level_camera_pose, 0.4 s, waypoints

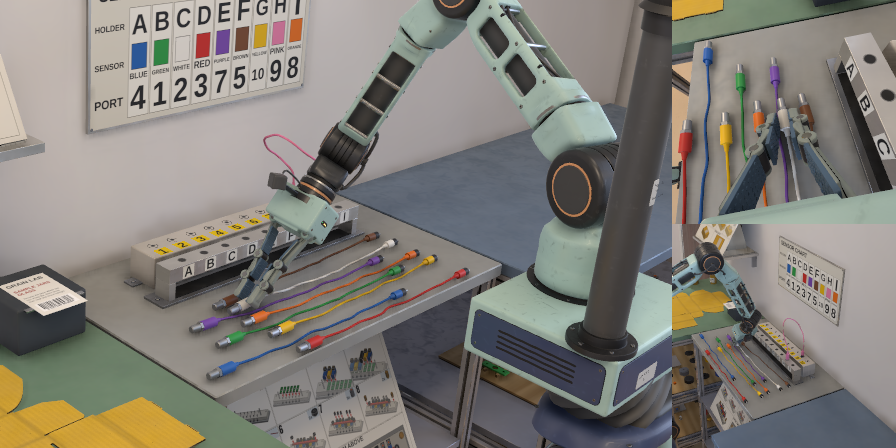R -60 820 1620, -47 75 -46, -77 -8 64, 15. Base. Camera 855, 4 39 92, 100 -9 0
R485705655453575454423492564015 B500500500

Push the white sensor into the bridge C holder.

R485695654465591480408470524000
